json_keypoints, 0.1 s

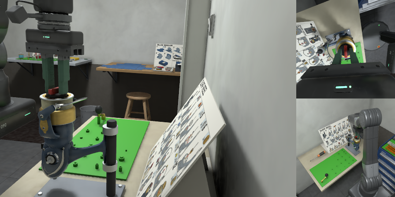R 476 -273 254, -1 0 -100, -98 18 1, 24. Base. Camera 747 -768 373, -13 96 -25, 99 15 5
{"arm": {"points": [477.2, -272.8, 373.7, 498.0, -277.0, 253.5, 454.3, -269.0, 253.9]}, "base": [0.0, 0.0, 0.000]}

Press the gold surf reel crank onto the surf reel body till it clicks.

{"arm": {"points": [477.4, -273.0, 373.9, 498.2, -277.1, 253.7, 454.4, -269.2, 254.1]}, "base": [-0.1, 0.0, 0.000]}
